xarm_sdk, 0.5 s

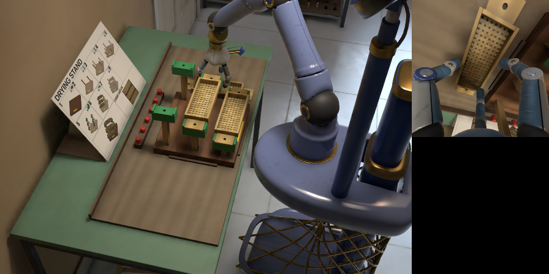R 474 -262 77, 1 0 -100, 0 100 0, 79, tips 0 -48 147, 41 23 147, -41 24 147. Base. Camera -33 1188 1420, 24 -63 -74, -93 -36 0
arm.set_servo_cartesian([474.5, -262.5, 76.7, -179.9, 0.4, -179.9])
arm.set_gripper_position(472)
arm.move_thumb(0.0, -48.2, 146.9)
arm.move_index(40.7, 23.3, 147.1)
arm.move_middle(-40.8, 23.6, 146.8)
base.move(0.0, 0.0, 0.0)

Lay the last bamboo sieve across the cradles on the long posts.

arm.set_servo_cartesian([469.4, -248.9, 68.5, -179.9, 0.1, -173.5])
arm.set_gripper_position(737)
arm.move_thumb(0.0, -69.9, 147.0)
arm.move_index(60.5, 35.1, 147.2)
arm.move_middle(-60.6, 34.3, 147.0)
